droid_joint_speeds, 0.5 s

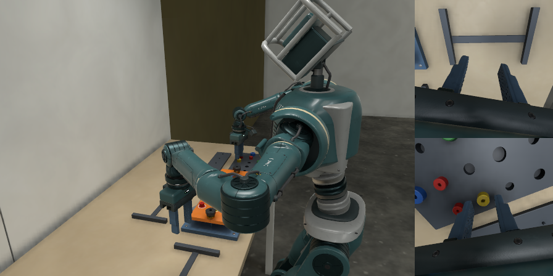R joints 78 70 -97 96 -95 71 -150, 433 -401 53, 0 2 -100, 6 100 2, 33. L joints 113 93 -114 131 -92 89 -148, 304 366 167, 0 -1 -100, 12 99 0, 47. Torso joints 430. Base. Camera -129 1049 699, 42 -84 -34, -90 -44 -4

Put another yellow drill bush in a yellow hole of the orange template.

[-0.07, -0.04, -0.02, -0.05, -0.03, -0.09, -0.01, 0.70, 0.00, 0.00, 0.00, 0.00, 0.00, 0.00, 0.00, 0.58, 0.000, 0.000, 0.000, 0.000]
